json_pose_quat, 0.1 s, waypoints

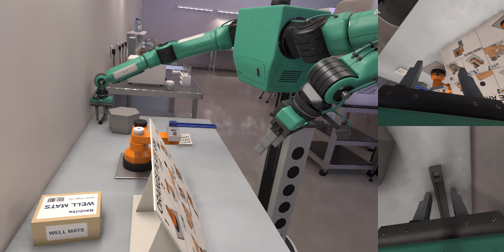R 713 -493 17, 0 0 -100, 99 -17 0, 36. L 316 457 266, 23 -44 -87, 88 48 -1, 70. Base. Camera 704 977 515, -30 -89 -34, -95 29 9
{"right": {"position": [0.713, -0.493, 0.017], "rotation": [0.001, 0.763, 0.646, 0.000], "gripper": 0.036}, "left": {"position": [0.316, 0.457, 0.266], "rotation": [0.219, 0.492, 0.831, -0.134], "gripper": 0.070}, "base": [0.000, 0.000, 0.000]}

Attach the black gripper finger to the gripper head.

{"right": {"position": [0.717, -0.466, 0.016], "rotation": [-0.002, 0.763, 0.646, 0.000]}, "left": {"rotation": [0.216, 0.496, 0.831, -0.132]}, "base": [0.001, 0.000, 0.000]}
